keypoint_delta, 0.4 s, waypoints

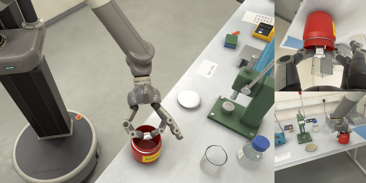R 36 654 365, 10 71 -70, 99 -1 13, 27, tips 0 -28 158, 30 101 173, 0 22 160, -30 101 173. Camera 768, 0 75 66, 100 0 0

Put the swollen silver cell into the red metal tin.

R500501500492500499509500501t500495500i500500500m500505500r500500500
